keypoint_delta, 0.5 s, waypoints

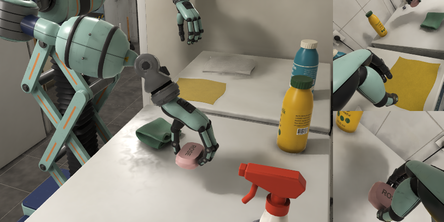R 48 448 658, -4 100 -7, 92 1 -40, 51, tips 15 13 124, 21 78 125, 4 79 125, -13 77 121. L 67 357 1265, -1 100 0, -53 0 85, 34, tips 15 -23 125, 21 -71 125, 4 -71 125, -13 -72 121. Camera 526, -1 46 89, 100 2 0

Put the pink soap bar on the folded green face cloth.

R489498528513499495484499502t499519497i500489499m500495499r500498500 L500500500497500504502500497t500500499m500500500
